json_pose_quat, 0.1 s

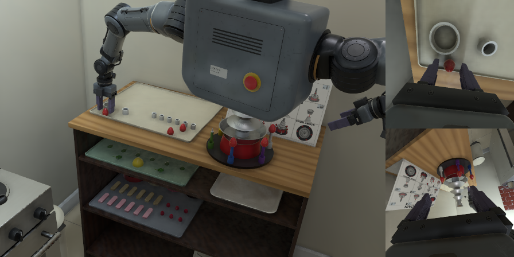R 376 -182 269, 7 76 -64, -100 9 0, 94. L 215 788 36, -1 0 -100, 19 -98 0, 52. Base. Camera -896 -429 861, 73 48 -49, 58 -81 7
{"right": {"position": [0.376, -0.182, 0.269], "rotation": [0.313, -0.613, 0.668, 0.284], "gripper": 0.094}, "left": {"position": [0.215, 0.788, 0.036], "rotation": [0.000, -0.995, -0.096, 0.004], "gripper": 0.052}, "base": [0.000, 0.000, 0.000]}

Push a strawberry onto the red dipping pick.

{"left": {"position": [0.215, 0.788, 0.026], "rotation": [0.001, -0.995, -0.096, 0.004]}}
